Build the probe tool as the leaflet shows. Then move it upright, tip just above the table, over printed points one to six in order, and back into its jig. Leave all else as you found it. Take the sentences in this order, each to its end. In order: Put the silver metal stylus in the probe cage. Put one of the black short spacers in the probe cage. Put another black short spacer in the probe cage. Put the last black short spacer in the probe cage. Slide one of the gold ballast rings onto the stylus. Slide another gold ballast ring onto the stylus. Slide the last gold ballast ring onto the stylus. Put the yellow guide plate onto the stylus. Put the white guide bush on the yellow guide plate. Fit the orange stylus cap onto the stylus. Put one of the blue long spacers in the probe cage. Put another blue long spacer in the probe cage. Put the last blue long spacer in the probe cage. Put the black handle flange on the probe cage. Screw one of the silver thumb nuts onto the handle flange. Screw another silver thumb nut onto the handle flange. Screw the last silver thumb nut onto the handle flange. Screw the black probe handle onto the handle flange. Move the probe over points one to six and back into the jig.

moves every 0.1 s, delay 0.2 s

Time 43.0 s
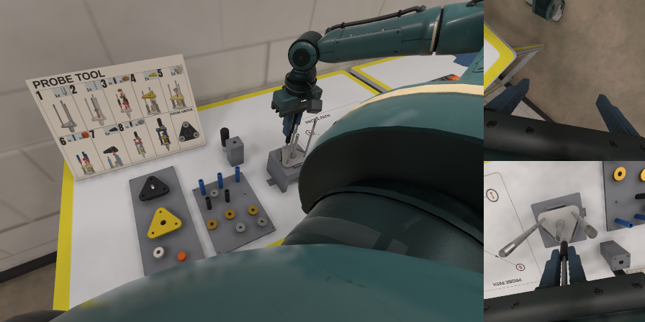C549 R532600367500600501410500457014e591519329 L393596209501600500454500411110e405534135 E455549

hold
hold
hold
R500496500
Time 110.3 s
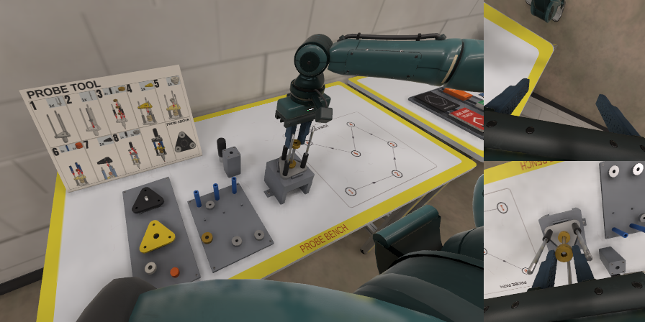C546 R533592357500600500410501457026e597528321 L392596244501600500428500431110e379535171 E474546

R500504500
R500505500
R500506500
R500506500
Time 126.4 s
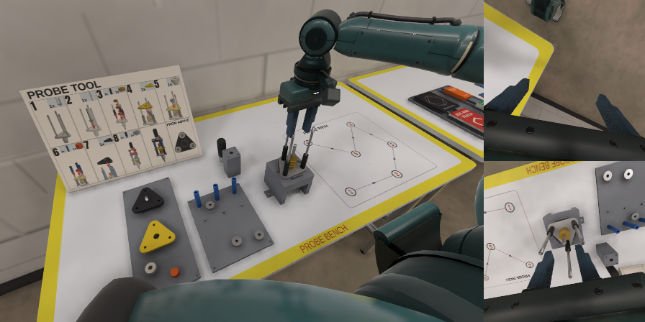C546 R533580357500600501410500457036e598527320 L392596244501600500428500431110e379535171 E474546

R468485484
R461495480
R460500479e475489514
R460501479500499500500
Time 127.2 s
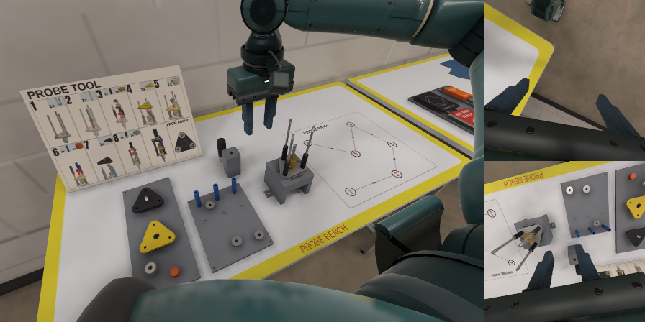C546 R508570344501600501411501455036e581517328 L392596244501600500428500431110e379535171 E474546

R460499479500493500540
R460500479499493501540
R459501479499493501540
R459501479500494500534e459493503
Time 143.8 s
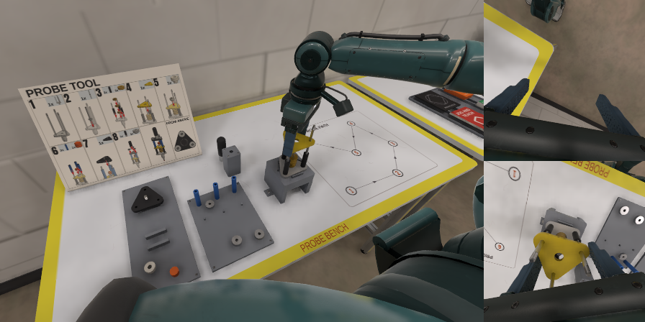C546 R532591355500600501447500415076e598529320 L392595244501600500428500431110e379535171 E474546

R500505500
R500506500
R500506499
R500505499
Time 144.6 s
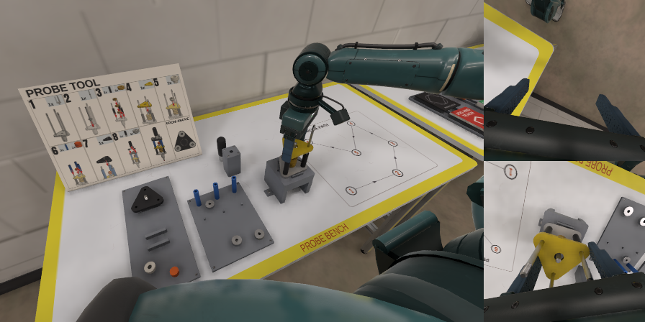C546 R533595355500600501447500415076e598531320 L392595244501600500428500431110e379535171 E474546

hold
R500500500500500500514
hold
hold
hold
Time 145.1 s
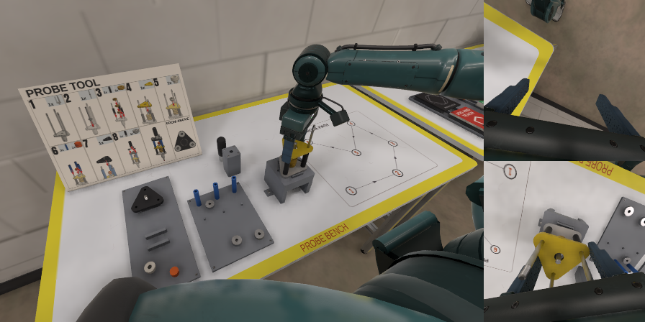C546 R533596355500600501447500415078e598531320 L392595244501600500428500431110e379535171 E474546

hold
hold
R500496500
R500491500
R500484500
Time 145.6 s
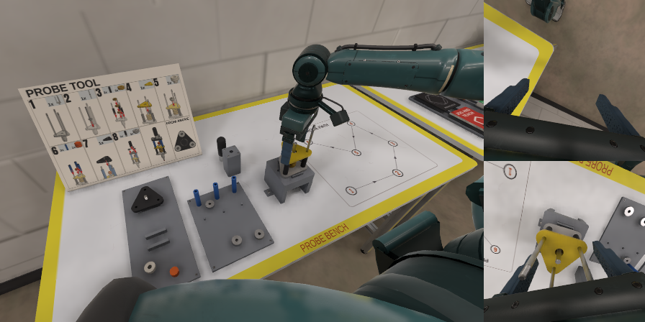C546 R533596355500600500447500415090e598531320 L392595244501600500428500431110e379535171 E474546

R500477500
R499469500
R499463499e499487499
R497459498
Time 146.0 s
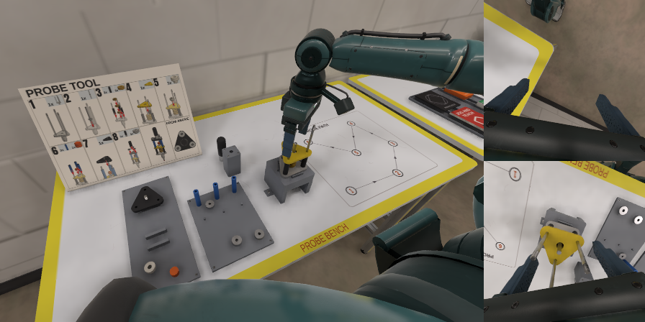C546 R532587355500600501447500415090e598530320 L392595244501600500428500431110e379535171 E474546

R494460496
R483471489
R473485481
R466495476
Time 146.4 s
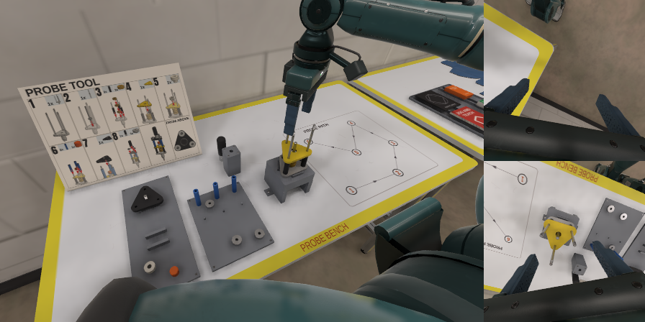C546 R530570354500600501447500415090e597524320 L392595244501600500428500431110e379535171 E474546

R465500473
R464501473e477490513
R463502474500501500500
R463501474500504500500
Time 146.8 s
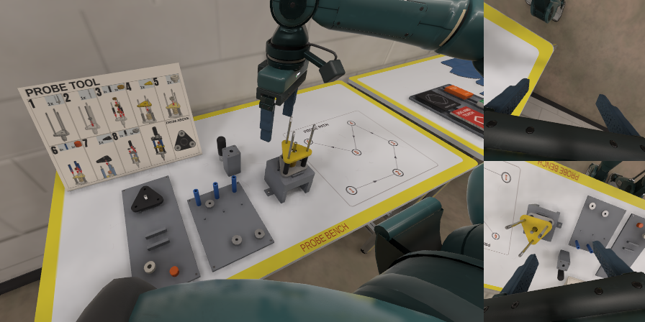C546 R516568343500600501447501415090e589521325 L392595244501600500428500431110e379535171 E474546

R464500474500506501460
R465499474500507501460e469489509
R465500474500507501460
R465500475500506500468
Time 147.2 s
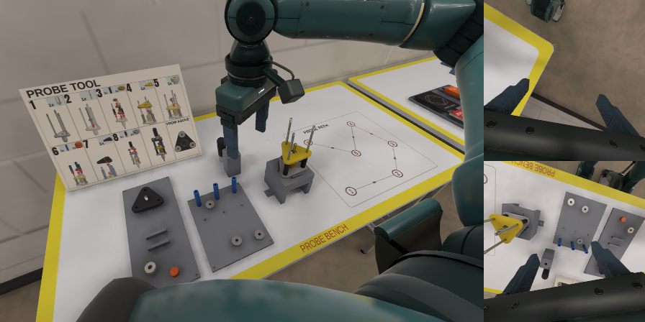C546 R502569333500600501443501418084e577518330 L392596244501600500428500431110e379535171 E474546

R464500475499506500500
R463500475499507500500
R462499475500507501500e459490501
R463499475500507501500
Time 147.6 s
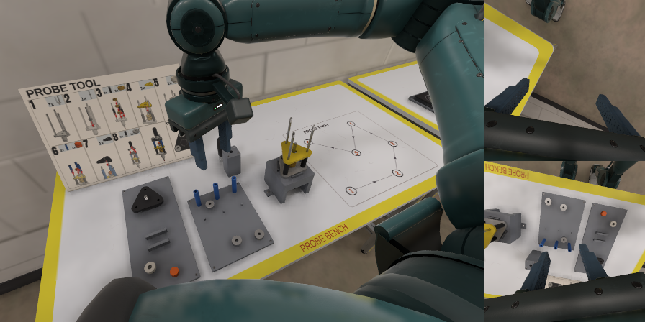C546 R485569320501600501434501425044e561513333 L392595244501600500428500431110e379535171 E474546

R464499475500507500500
R464499474500506500500
R465500473500506501500e460493491
R465504473500507501500
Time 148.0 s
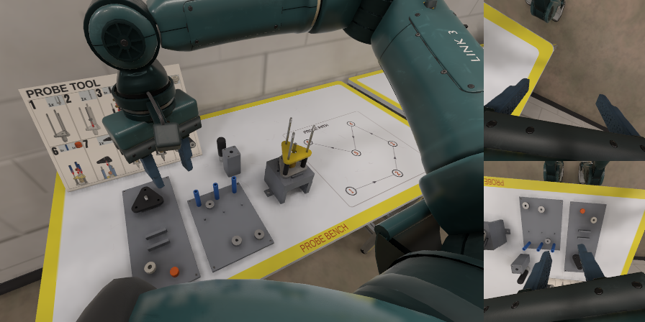C546 R469569309501600501426501432043e542510333 L392595244501600500428500431110e379535171 E474546

R466509475500507500500
R470519479500506500500
R475530483500506501500
R484538489500507501500
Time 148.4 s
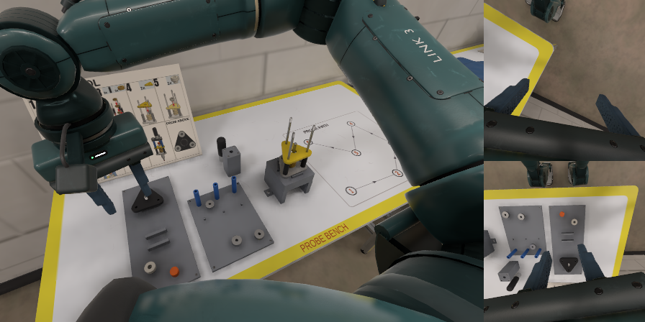C546 R455571298501600501420501440043e524508328 L392595244501600500428500431110e379535171 E474546

R492543495500507501500e487517499
R497544499500507501500
R499544500500507500500
R500544500500506500500
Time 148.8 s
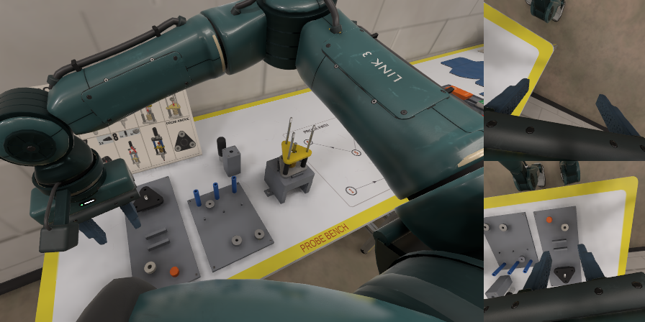C546 R449586294500600501415501448043e514515326 L392595244501600500428500431110e379535171 E474546

R500544500500505501500
R501541500e494520500
R501538501500501500500
R500531501
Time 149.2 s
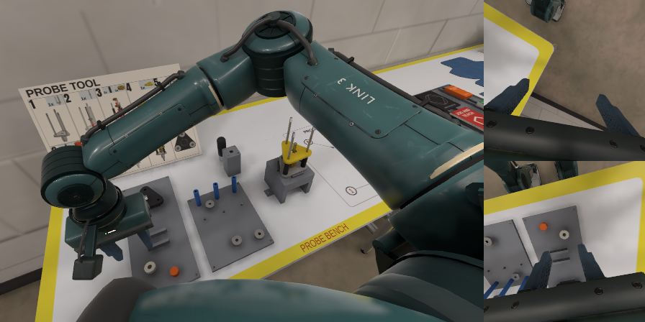C546 R448607294500600501410501456043e511525326 L392595244501600500428500431110e379535171 E474546

R500525501
R500517500
R500512500
hold
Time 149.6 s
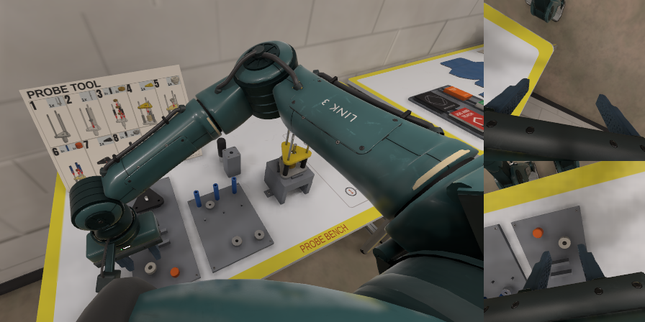C546 R448621294500600501410501457043e509534326 L392596244501600500428500431110e379535171 E474546

R499501500
hold
hold
R500502500
R500504500
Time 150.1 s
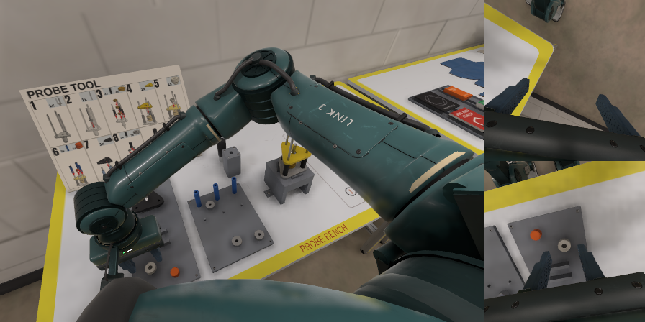C546 R448623294500600501410501456043e508536326 L392596244501600500428500431110e379535171 E474546

R500508500
R499512501
R499514500
R500513500e497505498
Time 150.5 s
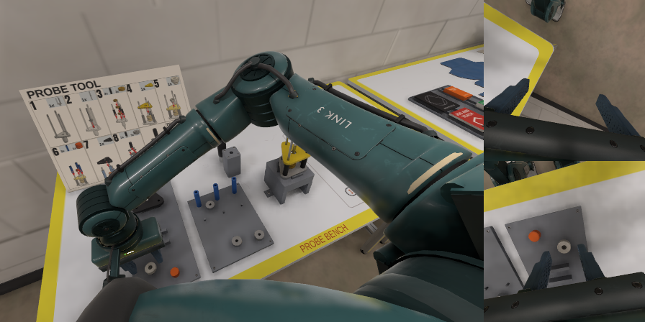C546 R448625294500600501410501456043e508537325 L392596244501600500428500431110e379535171 E474546

R500509500
R500506500
hold
hold
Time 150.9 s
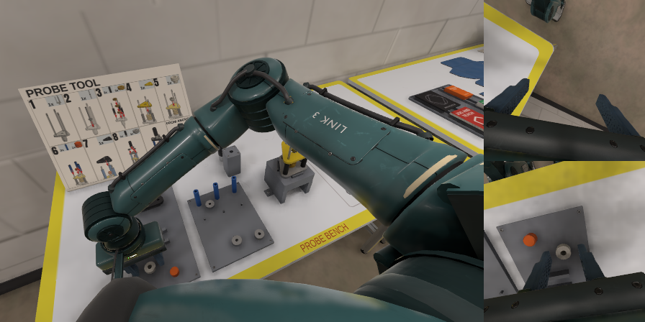C546 R448629294500600501410501456043e507539324 L392595244501600500428500431110e379535171 E474546

hold
R500500500500500500460
R500500500500500500460
R500500500500500500460
R500500500500500500465
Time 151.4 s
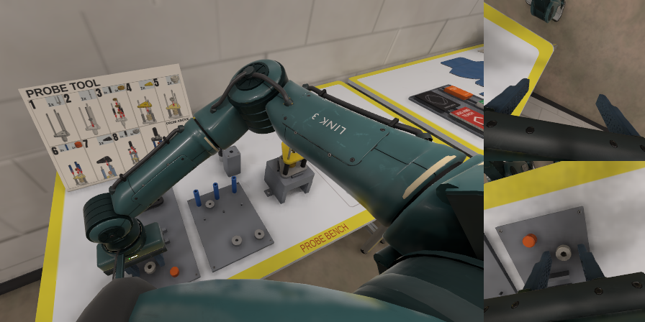C546 R448630294500600501410501456043e507539324 L392595244501600500428500431110e379535171 E474546

hold
hold
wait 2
R501496500
R501492500
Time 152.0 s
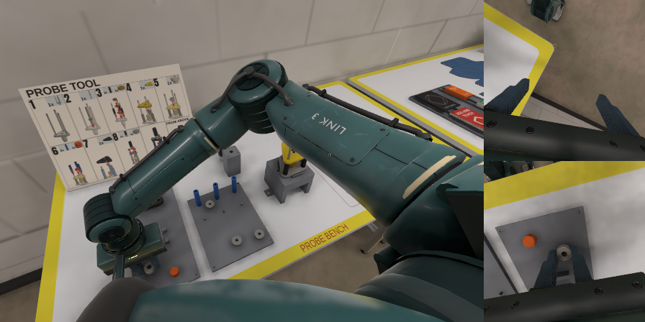C546 R448630294500600501410501456023e507539324 L392595244501600500428500431110e379535171 E474546

R500485500
R500478500
R500470500
R500464500e505477503
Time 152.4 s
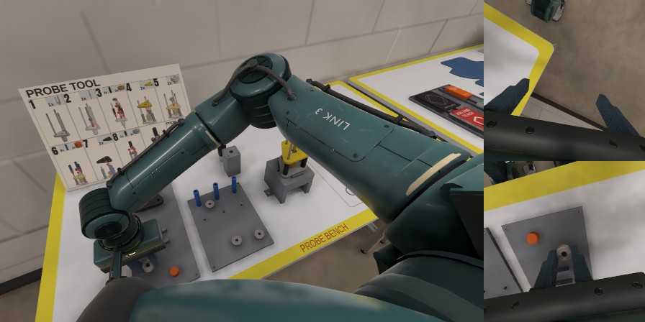C546 R448625294500600501410501456023e508537325 L392595244501600500428500431110e379535171 E474546

R500458500 Le500501500
R500456501e507473501
R501456500
R500454501
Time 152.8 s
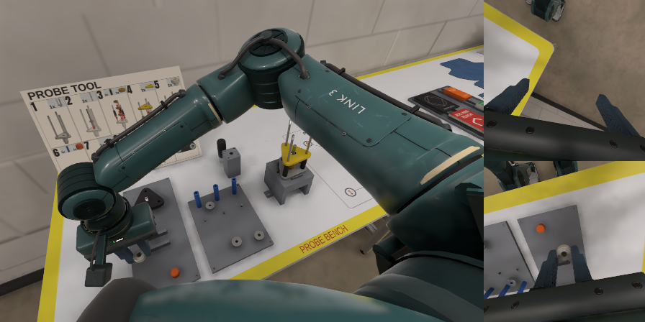C546 R448609294500600501410500456023e510529326 L392596244501600500428500431110e379534171 E474546

R501457500
R500457501
R501457502e508477497
R504458504
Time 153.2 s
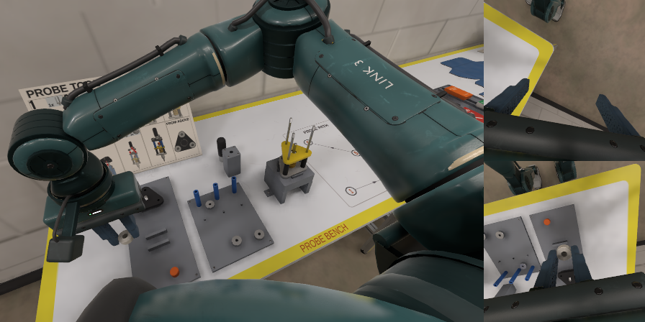C546 R448590294500600501410500456023e514518326 L392596244501600500428500431110e379535171 E474546

R512462509
R521469514
R529481520
R533492524e538496510
